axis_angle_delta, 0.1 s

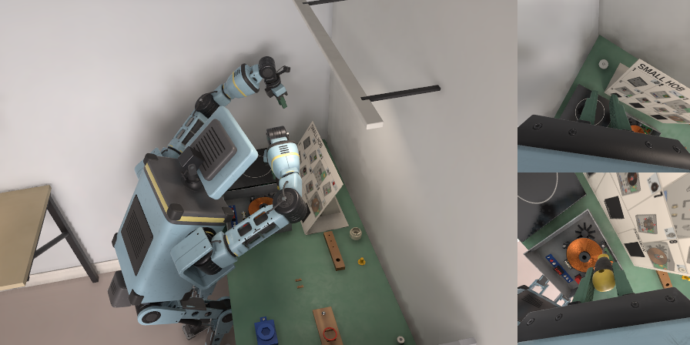R 491 -9 224, 1 0 -100, 82 -57 1, 31. L 663 270 353, 29 -1 -96, 0 -100 1, 22. Base. Camera -68 -1159 1454, 28 67 -68, 89 -44 -8

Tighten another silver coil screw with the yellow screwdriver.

right position: 0.0 0.1 0.0; rotation: -0.02 0.00 1.00 29.0; gripper: 2.2
left position: 0.0 0.0 0.0
base: 0.0 0.0 0.0
